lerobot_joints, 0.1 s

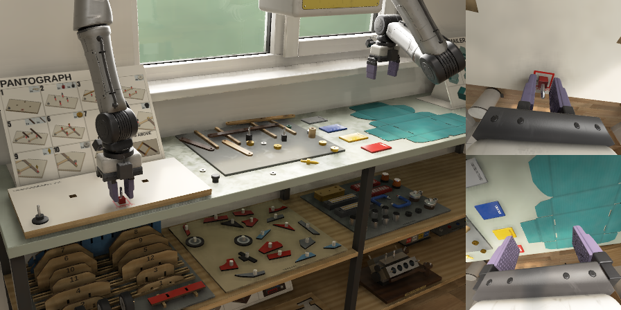R joints -36 17 35 133 34 -106 -12, 165 -447 189, 0 0 -100, 0 -100 0, 94. L joints 14 84 -121 90 -72 -18 -16, -50 606 46, 1 0 -100, 1 -100 0, 26. Torso joints 500. Base. Camera -1130 929 600, 80 -47 -38, -50 -87 2
{"right_j1.pos": -35.5, "right_j2.pos": 17.3, "right_j3.pos": 35.0, "right_j4.pos": 132.7, "right_j5.pos": 33.7, "right_j6.pos": -106.4, "right_j7.pos": -12.2, "right_grip.pos": 100, "left_j1.pos": 14.5, "left_j2.pos": 84.4, "left_j3.pos": -121.0, "left_j4.pos": 90.3, "left_j5.pos": -71.8, "left_j6.pos": -18.0, "left_j7.pos": -15.7, "left_grip.pos": 27, "t1.pos": 499.8, "forward.pos": 0.0, "left.pos": 0.0, "turn_left.pos": 0.0}

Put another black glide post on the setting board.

{"right_j1.pos": -35.5, "right_j2.pos": 17.4, "right_j3.pos": 35.1, "right_j4.pos": 132.7, "right_j5.pos": 33.7, "right_j6.pos": -106.4, "right_j7.pos": -12.2, "right_grip.pos": 100, "left_j1.pos": 15.5, "left_j2.pos": 89.1, "left_j3.pos": -120.2, "left_j4.pos": 96.2, "left_j5.pos": -66.2, "left_j6.pos": -16.8, "left_j7.pos": -22.1, "left_grip.pos": 27, "t1.pos": 499.9, "forward.pos": 0.1, "left.pos": -0.2, "turn_left.pos": 0.0}
